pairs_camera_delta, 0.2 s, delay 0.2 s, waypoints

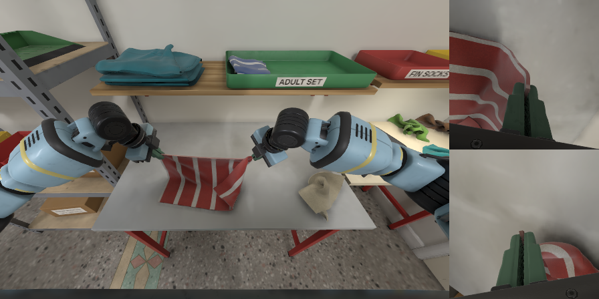R 113 24 535, -18 35 92, 45 86 -24, 3. L -231 21 537, 18 42 89, 0 -90 43, 3. Base. Head 0 46. Camera 1299, 0 -70 -72

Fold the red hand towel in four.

R: position x=-4 y=-4 z=+45 rotation rx=+2.7 ry=-5.1 rz=-16.0 grip=+3 | L: position x=+0 y=-7 z=+41 rotation rx=+0.1 ry=-0.1 rz=-0.1 grip=-1 | base forward=+0 left=+0 turn_left=+0.0 | head pan=+0.0 tilt=+0.8
